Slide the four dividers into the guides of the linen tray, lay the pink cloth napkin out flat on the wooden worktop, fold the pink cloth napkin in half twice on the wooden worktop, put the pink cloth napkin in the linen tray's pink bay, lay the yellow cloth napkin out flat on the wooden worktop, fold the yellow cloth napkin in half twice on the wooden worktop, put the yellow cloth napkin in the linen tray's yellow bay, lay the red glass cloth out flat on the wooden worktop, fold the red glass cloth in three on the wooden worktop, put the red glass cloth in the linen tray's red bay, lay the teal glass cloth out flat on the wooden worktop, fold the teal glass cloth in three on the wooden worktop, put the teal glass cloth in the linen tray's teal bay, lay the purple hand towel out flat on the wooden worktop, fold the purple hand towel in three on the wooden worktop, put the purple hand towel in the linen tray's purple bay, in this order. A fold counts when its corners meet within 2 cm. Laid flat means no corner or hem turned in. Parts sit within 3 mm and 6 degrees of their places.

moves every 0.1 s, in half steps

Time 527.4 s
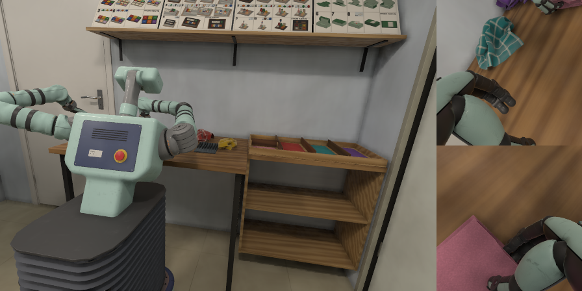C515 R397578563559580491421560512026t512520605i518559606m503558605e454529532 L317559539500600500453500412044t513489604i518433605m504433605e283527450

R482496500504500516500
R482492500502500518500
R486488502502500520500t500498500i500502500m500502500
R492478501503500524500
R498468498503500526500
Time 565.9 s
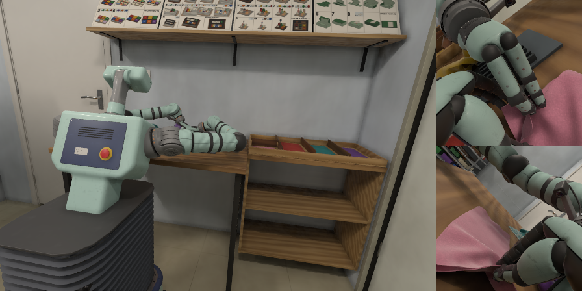C515 R451575559454589507412454513000t511532606i515541605m502540606e521555490 L452577567497597478401500514057t512496605i518426606m503426605e368545548

hold
hold
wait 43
L498498496498500500500t500499500m500501500
L499500494t501496500i500501500
L499500494498500498500t500498500m500502500
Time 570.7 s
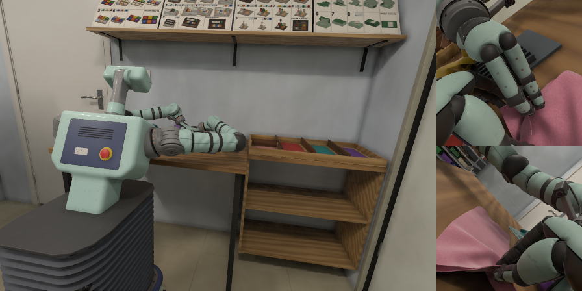C515 R451575559454589507412454513000t511532606i515541605m502540606e521555490 L452577567497597476401500515055t513494605i518427606m503427605e368545547

Lt500494500i500506500m500505500
L498498496i500509500m500505500
Lt500494500i500511500m500507500
L500498496t500490500i500510500m500510500
Lt500490500i500506500m500507500
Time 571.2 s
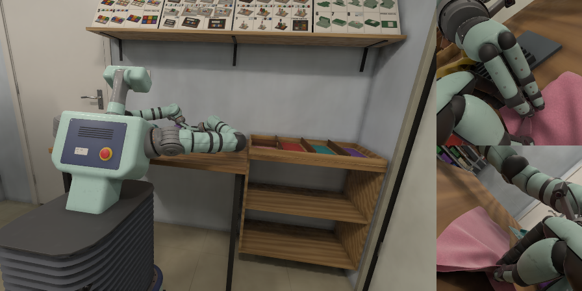C515 R451575559454589507412454513000t511532606i515541605m502540606e521555490 L453578567497597476401501515034t513485605i518440606m503437605e368545547

Lt500496500i500503500m500505500
Lt500497500m500504500
Lt500497499i500505499m500502500
Lt500498500i500503500m500502500
Lt500499500m500501500
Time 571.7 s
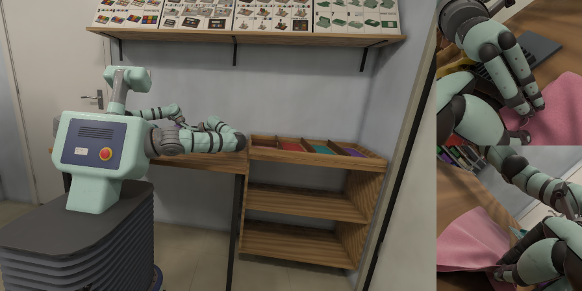C515 R451575559454589507412454513000t511532606i515541605m502540606e521555490 L453578567497597476401501515024t513479604i518444605m503442605e368545547

L498498496t501494499i500503499m500502499
Lt500498500i500501500m500502500
Lt500497499i500503499m500501500
L498496498t500492498i500506498m500503499
Lt501486496i499510497m500505499
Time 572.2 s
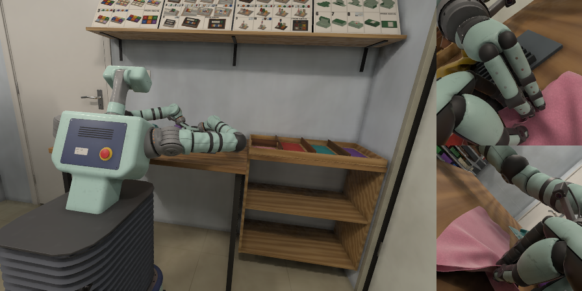C515 R451575559454589507412454513000t511532606i515541605m502540606e521555490 L453578567497597476401501514016t513474603i518448604m503444605e369545547

L498496496m500504499
Lt501493498
Lt500499500i500501500
Lt500502501i501500501m500500501
Lt500504501i501499501
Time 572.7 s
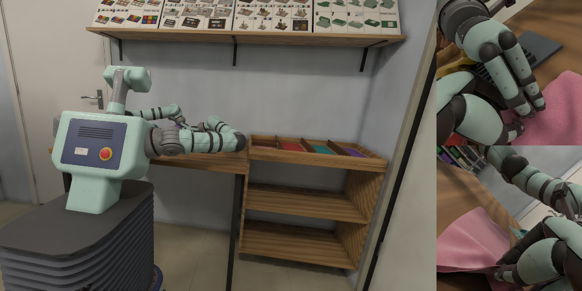C515 R451575559454589507412454513000t511532606i515541605m502540606e521555490 L453578567497597476401501514005t513468602i518453604m503447604e369545547

Lt500504502
hold
Lt500502501i500499501
hold
hold
Lt500501500
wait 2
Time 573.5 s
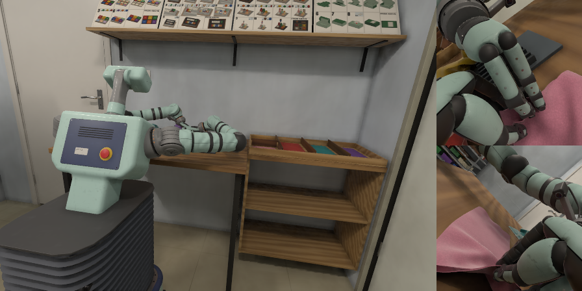C515 R451575559454589507412454513000t511532606i515541605m502540606e521555490 L453578567497597476401501514010t512472604i518451605m503448605e369545547

hold
hold
Lt500504500i500493500m500497500
hold
hold
Lt500502501
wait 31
Lt501495499i500502500m500502500
